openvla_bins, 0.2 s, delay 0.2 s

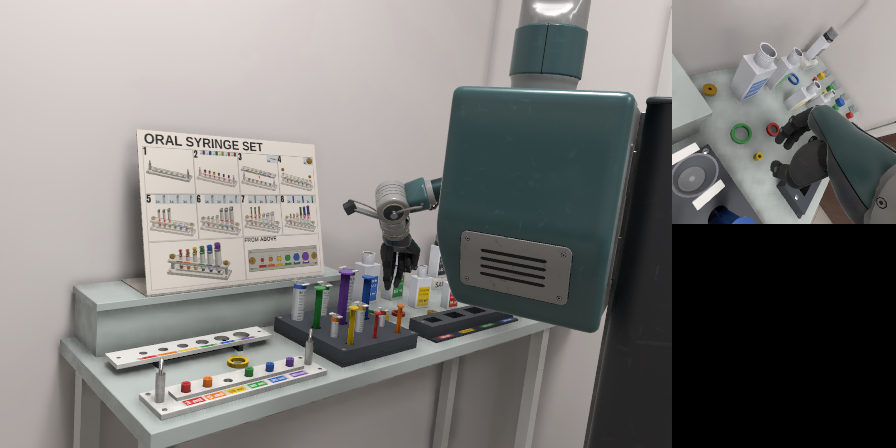R 125 135 1298, -10 99 13, 40 -8 91, 23, tips 15 27 124, 24 66 125, 6 66 125, -10 40 66, -22 39 60. Base. Camera 411, 10 -98 -15

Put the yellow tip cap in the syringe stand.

127 136 129 128 128 128 61 128 128 128 128 128 128 128 128 128 128 128 128 128 128 128 128 128 128
